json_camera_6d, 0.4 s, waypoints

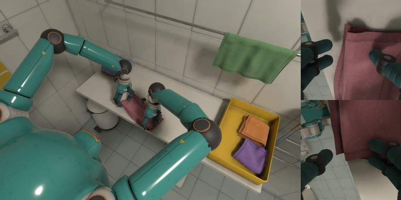R -2 126 882, -13 70 70, 71 -43 56, 47, tips 0 -33 146, 12 31 147, -12 31 147. L -149 8 976, -11 70 70, 71 -44 55, 47, tips 0 33 145, 12 -32 146, -12 -32 147. Base. Camera 1667, -2 -61 -79
{"right": {"position": [-0.002, 0.126, 0.882], "rotation": [-0.693, -0.568, 0.444, 0.710, -0.430, 0.558], "gripper": 0.047, "thumb": [0.000, -0.033, 0.146], "index": [0.012, 0.031, 0.147], "middle": [-0.012, 0.031, 0.147]}, "left": {"position": [-0.149, 0.008, 0.976], "rotation": [-0.699, -0.555, 0.450, 0.707, -0.443, 0.552], "gripper": 0.047, "thumb": [0.000, 0.033, 0.145], "index": [0.012, -0.032, 0.146], "middle": [-0.012, -0.032, 0.147]}, "base": [0.000, 0.000, 0.000]}

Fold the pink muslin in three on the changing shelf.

{"right": {"position": [-0.001, 0.129, 0.887], "rotation": [-0.693, -0.570, 0.442, 0.706, -0.408, 0.579], "gripper": 0.048, "thumb": [0.000, -0.033, 0.146], "index": [0.012, 0.031, 0.147], "middle": [-0.012, 0.032, 0.147]}, "left": {"position": [-0.148, 0.012, 0.981], "rotation": [-0.699, -0.559, 0.446, 0.702, -0.420, 0.575], "gripper": 0.048, "thumb": [0.000, 0.033, 0.145], "index": [0.012, -0.031, 0.146], "middle": [-0.012, -0.031, 0.146]}, "base": [0.000, 0.000, 0.000]}
